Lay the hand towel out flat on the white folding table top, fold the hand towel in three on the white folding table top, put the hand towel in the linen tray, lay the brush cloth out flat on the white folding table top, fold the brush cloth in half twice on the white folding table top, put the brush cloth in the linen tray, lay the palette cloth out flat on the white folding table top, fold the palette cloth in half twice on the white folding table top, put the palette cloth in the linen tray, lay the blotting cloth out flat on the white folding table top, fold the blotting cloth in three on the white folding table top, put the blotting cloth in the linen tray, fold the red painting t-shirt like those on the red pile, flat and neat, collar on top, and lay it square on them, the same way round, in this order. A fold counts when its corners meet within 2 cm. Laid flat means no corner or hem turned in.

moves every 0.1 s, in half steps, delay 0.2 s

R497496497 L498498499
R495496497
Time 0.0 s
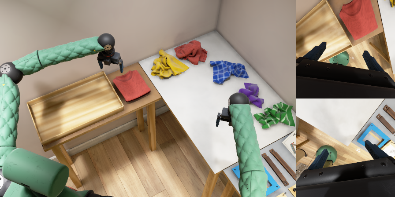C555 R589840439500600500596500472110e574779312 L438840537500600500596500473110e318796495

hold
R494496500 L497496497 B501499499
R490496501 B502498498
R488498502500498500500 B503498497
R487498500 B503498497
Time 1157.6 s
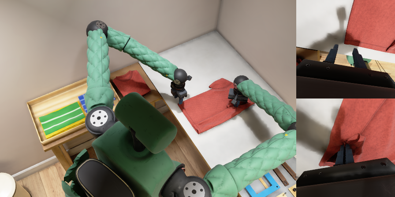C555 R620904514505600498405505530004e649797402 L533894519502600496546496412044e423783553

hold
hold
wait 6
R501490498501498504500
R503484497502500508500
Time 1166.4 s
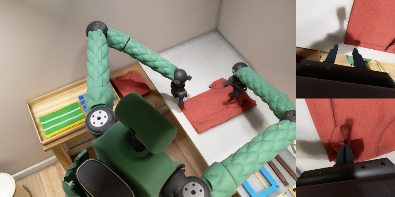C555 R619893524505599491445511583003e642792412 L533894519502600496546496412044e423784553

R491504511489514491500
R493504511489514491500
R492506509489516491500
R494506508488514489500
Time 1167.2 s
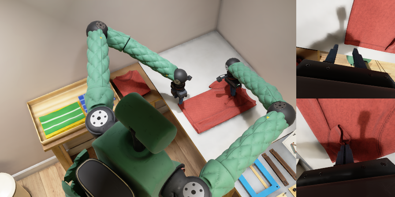C555 R616896529514596474464529589003e633794425 L533894519502600496546496412044e423784553

R493506506488512489500
R493510504488512487500
R493510506488510487500
R493508506490510486500
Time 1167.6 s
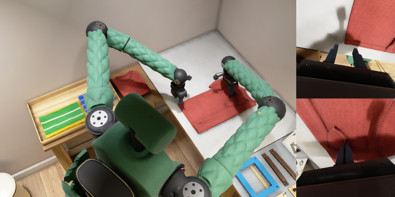C555 R614898531518592464475539588003e625795433 L533894519502600496546496412044e423784553

R495508506490510486500
R495508504490510486500
R496504501493506492500
hold
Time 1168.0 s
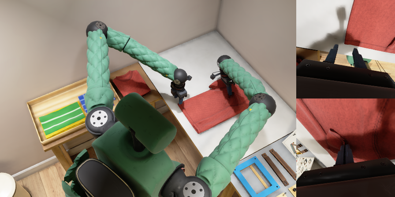C555 R613901533524586455486549586003e617799441 L533894519502600496546496412044e423784553

hold
hold
R502500493498500501500
R503502491
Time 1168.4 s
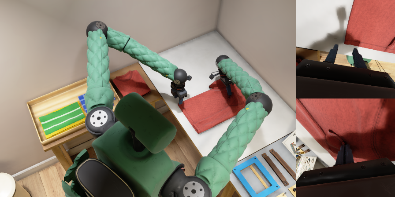C555 R613901533525585453488551585003e614801443 L533894519502600496546496412044e423784553

R503504491498500499500e479520515
R505502490
R503502491498500499500
R503502489498502499500
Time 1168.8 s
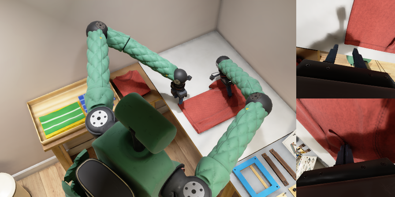C555 R614903532526584452488552584003e614801443 L533894519502600496546496412044e423784553

R502500491
hold
hold
hold
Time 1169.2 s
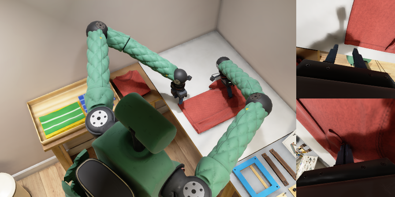C555 R615903531526583450489553584003e614801443 L533894519502600496546496412044e423784553

hold
R499496498500500500515
R499494498500500500511
R499492496
R501492496
hold
R499494498
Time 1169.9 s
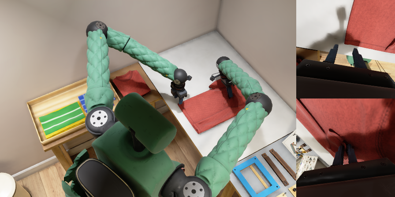C555 R614903531526583450489554584014e614801443 L533894519502600496546496412044e423784553

R495486504
R493476511
R491472513
R491472513
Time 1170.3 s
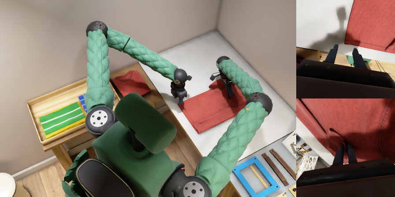C555 R614902531526583450489553584014e614801443 L533894519502600496546496412044e423784553

R493472512
R495472510e468506526
R495482506
hold
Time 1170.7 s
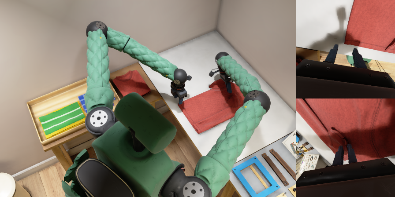C555 R612896535526583450489554584014e612799445 L533894519502600496546496412044e423784553

hold
R501496496
R499496498501498502506
R491490513509494508500
R484486530519490513512
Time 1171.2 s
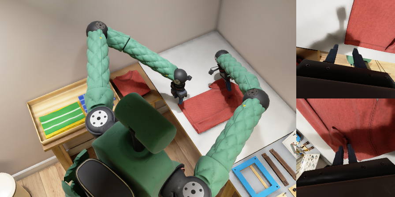C555 R612894536526583450489554584014e611797446 L533894519502600496546496412044e423784553

R480482539522488516500
R480482539522486518506
R479486540525486520500
R477490542525488520506e495520504
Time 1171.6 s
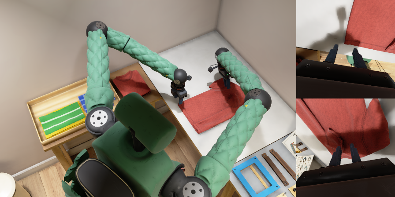C555 R609892542522589460480544588027e612796444 L533894519502600496546496412044e423784553

R474496545524488518500
R473498548524488516506
R473504548525488515500
R473506548525490513500e480534516
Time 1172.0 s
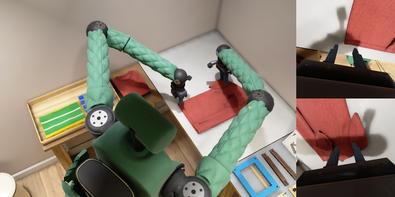C555 R604890552512597478467525591039e615796443 L533894519502600496546496412044e423784553

R483504528515494508500
R492498509
hold
hold
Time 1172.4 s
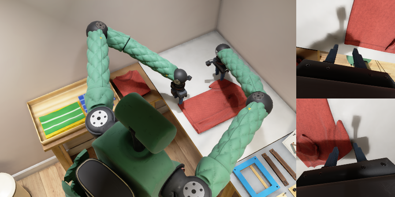C555 R599892561504600493459508591045e614799443 L533894519502600496546496412044e423784553

R519500494502488501503 L504502499
R537506491503478503496 L508506500
R548510488504474505500 L511506501
R548508488505472503491 L511504503502500501500
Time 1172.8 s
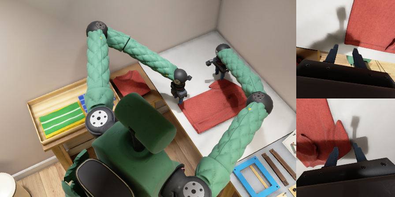C555 R600892561504600494456507589046e615800442 L533895519502600496546496412044e423784553

R548506488505472503500 L509506503
R546508486505472503500e501524498 L509506502
R546510486503474503500 L509506502
R543508489503476503500 L509506502502500499500
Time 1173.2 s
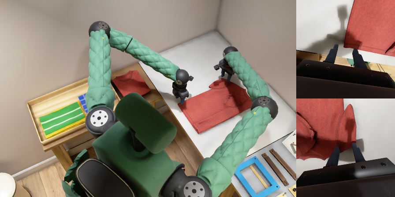C555 R610895559502600497439503579039e620803438 L535897520501600497546497412044e426785553

R529506491502484501500
R509498495502494499503
hold
hold
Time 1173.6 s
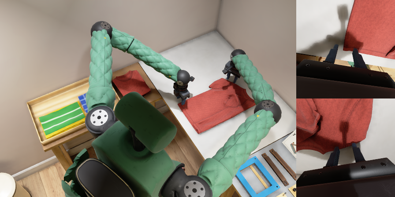C555 R619897557500600500426500568039e623805435 L537898521501600497546497411044e428785553

R499496496500500500495
hold
hold
R499496498500500500505
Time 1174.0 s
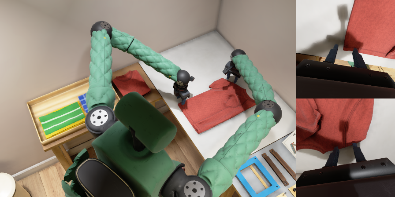C555 R619897557500600500426501567042e624804434 L537898521501600497546497411044e428785553

R499496498
hold
hold
L501496498
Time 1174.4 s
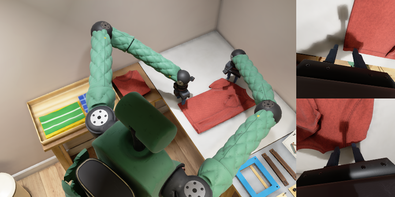C555 R619897557500600500426501567037e623804435 L537898521501600497546497411044e428785553

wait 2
L499496496
R501504498 L499502496
R502514499 L499510498
R502522499 L500516500
R501526502 L500518500
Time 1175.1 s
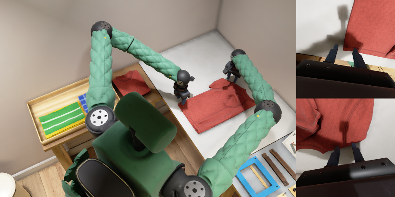C555 R619897557500600500426501567037e623805435 L537898521501600497546497411044e429785553

R501518502 L499514498
R502506499 L499506496
hold
hold
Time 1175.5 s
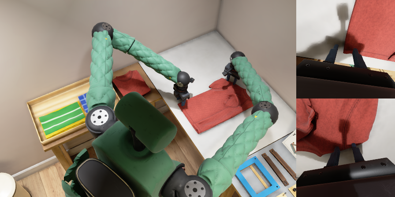C555 R619903558500600499426501567037e621809436 L537902521501600497546497412044e429788554

R499496496
R499500496 L499500498
R499504496 L500506500
R501508496 L500510500
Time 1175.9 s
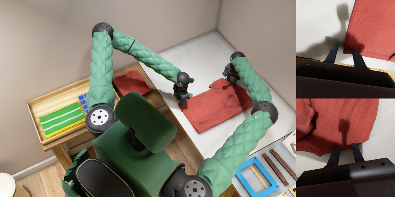C555 R619903558500600500426501567037e621809436 L537903521501600497546497411044e430788554

R501508498 L502510499
R501506496 L501506498
R499500496
L499498498
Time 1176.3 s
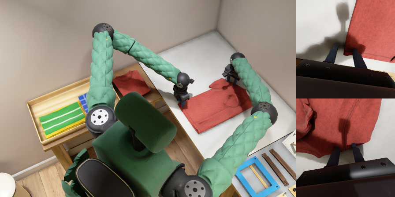C555 R620905558500600500426501567037e621810436 L537905521501600497546497411044e430789554

L499498498
hold
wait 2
R501500498 L499500496
R501502498 L499502496
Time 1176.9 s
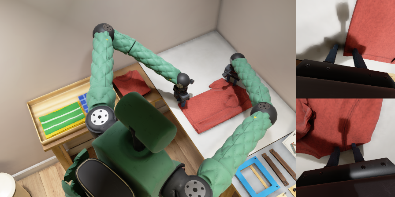C555 R619906558500600500426501567037e621811436 L537906522501600497546497411044e430789554

R499502496 L499502498
R501502496502500499494 L501502496501500502495
R503502495 L502502493
R504502493500500500490 L504502493500500500489
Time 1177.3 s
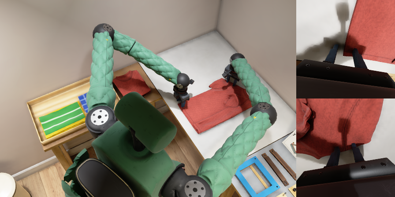C555 R619906558500600500426500567037e621811436 L537906521501600497546497412044e430790554

R504502493 L502502493
R504502493500500500496 L502502493500500500495
R504502493 L503502491
R504502493500500500495 L503502491502500501494
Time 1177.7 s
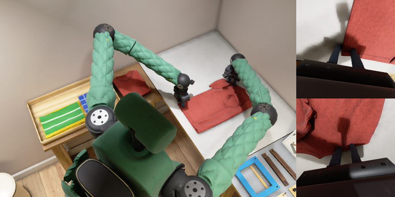C555 R620906558500600500426500567023e621811436 L538906520501600497546497412028e431790554

R506502492 L503502489
R504502493500500500496 L503502491500500500495
R503502491 L503502491
R504500493500500500496 L502500491500500500494
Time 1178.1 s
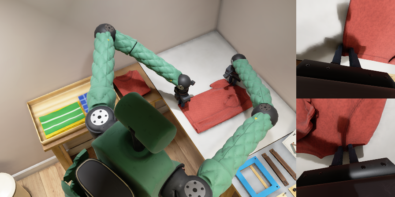C555 R621906557500600500426500567014e622811435 L538906519501600498547497412016e433790554

R504500493 L502502491
R504502493500500500497 L502502491501502502497
L503500491
R502500493
